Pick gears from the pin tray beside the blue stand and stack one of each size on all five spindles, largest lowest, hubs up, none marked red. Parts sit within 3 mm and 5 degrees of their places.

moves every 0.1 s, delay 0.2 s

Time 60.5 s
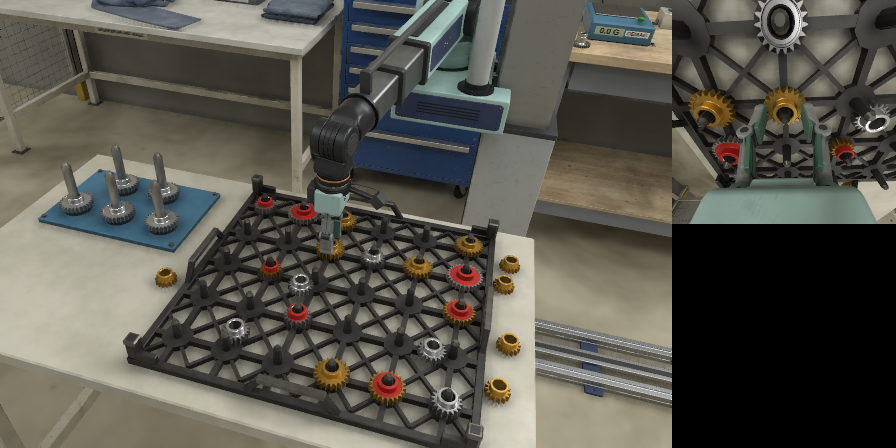C537 R504669473504600494469496405045e517611492

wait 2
R500500500
hold
R500499500
R500495500
R500488500
R500477500
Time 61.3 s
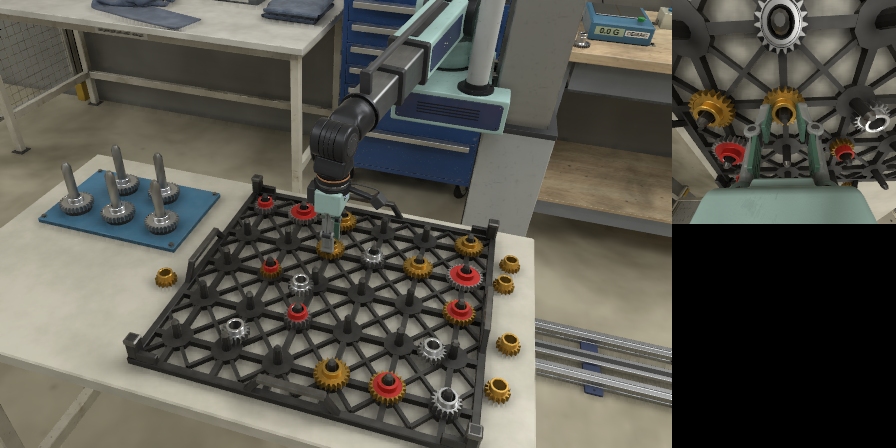C537 R504669473504600494469496405031e517611492

R500468500
R500468500
R500473500
R500483500
hold
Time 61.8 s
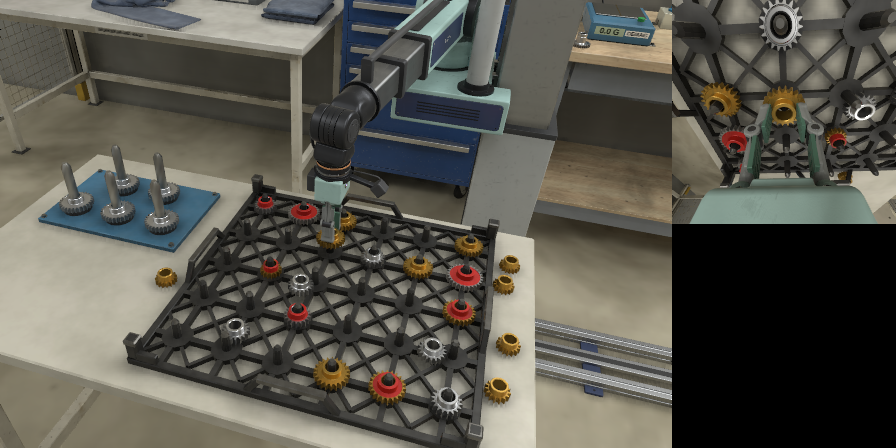C537 R504659473504600494469496405031e517602492

hold
hold
hold
R495497501
R487495503
R473491506
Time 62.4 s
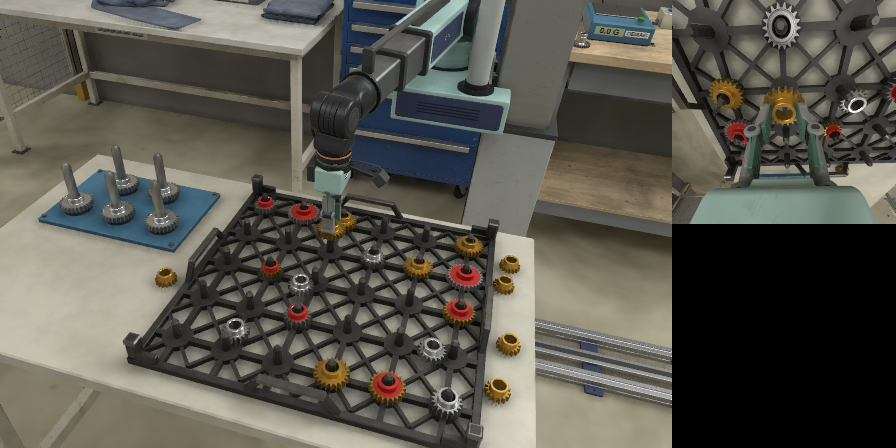C537 R504656473504600495469496405031e517600492

R460487509
R447483512
R438479515
R432477516
R430477516
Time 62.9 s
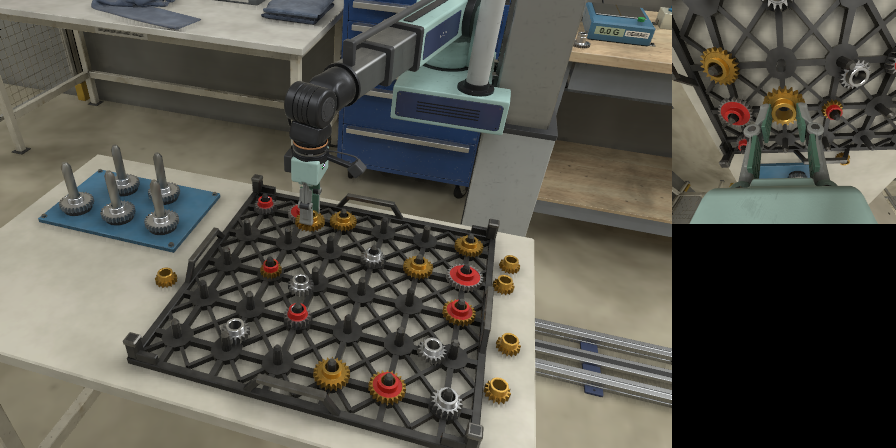C537 R486651477504600494469496405031e503596495

R430477516
R430476516
R429476517
R429477516
R429477516
